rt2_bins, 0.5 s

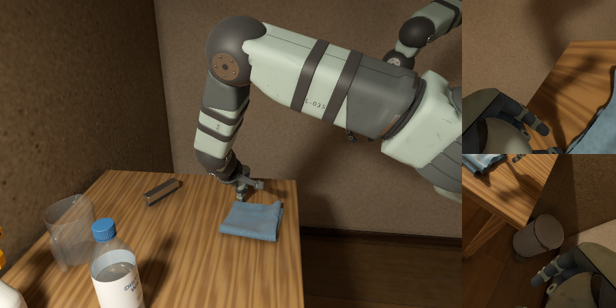R 380 -97 146, -24 -12 -97, 87 41 -26, 16, tips 12 19 104, 12 59 105, 5 37 63, -8 34 55. L 514 200 25, 8 -13 -99, -57 81 -15, 8, tips 13 -25 104, 13 -54 105, 5 -37 62, -8 -33 56. Camera -45 641 504, 72 -52 -45, -60 -80 -2

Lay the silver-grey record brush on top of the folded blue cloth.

0 128 128 128 128 128 128 205 128 128 128 128 128 128 128 128 128 128 128 128 130 140 168 153 146 129 228 128 128 128 128 128 128 128 129 129 128 128 128
